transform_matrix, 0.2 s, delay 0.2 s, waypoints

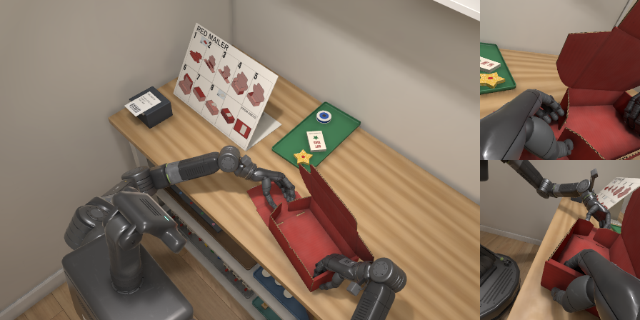R 489 -216 823, -38 14 -92, 13 99 9, 4, tips 15 38 124, 21 57 125, 4 57 125, -12 54 120, -27 75 109. L 589 40 848, -19 -80 -57, -97 23 0, 42, tips 14 -18 124, 21 -75 125, 4 -75 125, -13 -76 122, -27 -78 109. Base. Camera -24 -469 2045, 41 48 -78, 75 -66 -1
right matrix: -0.917 0.132 -0.377 0.489 0.085 0.987 0.138 -0.216 0.390 0.094 -0.916 0.823; gripper: 0.004; thumb: 0.015 0.038 0.124; index: 0.021 0.057 0.125; middle: 0.004 0.057 0.125; ring: -0.012 0.054 0.120; little: -0.027 0.075 0.109
left matrix: -0.129 -0.974 -0.188 0.589 -0.557 0.228 -0.798 0.040 0.820 0.001 -0.572 0.848; gripper: 0.042; thumb: 0.014 -0.018 0.124; index: 0.021 -0.075 0.125; middle: 0.004 -0.075 0.125; ring: -0.013 -0.076 0.122; little: -0.027 -0.078 0.109
base: 0.000 0.000 0.000

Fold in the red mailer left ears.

right matrix: -0.908 0.137 -0.395 0.487 0.088 0.986 0.140 -0.216 0.408 0.092 -0.908 0.815; gripper: 0.000; thumb: 0.015 0.058 0.115; index: 0.020 0.041 0.119; middle: 0.004 0.056 0.124; ring: -0.012 0.053 0.120
left matrix: -0.120 -0.977 -0.176 0.579 -0.557 0.213 -0.802 -0.004 0.821 0.002 -0.570 0.847; gripper: 0.041; thumb: 0.015 -0.019 0.125; middle: 0.004 -0.075 0.126; little: -0.027 -0.079 0.109
